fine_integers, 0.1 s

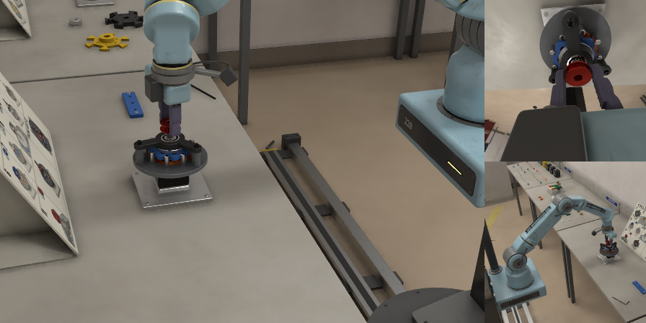R 675 45 130, 0 -1 -100, 16 -99 1, 35. Base. Camera 921 1213 743, -26 -83 -49, -96 29 2
67469,4504,12988,31218,2567,-40,3475,0,0,0

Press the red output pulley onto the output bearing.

67565,4481,12888,31216,2568,-39,2623,0,-2,-1
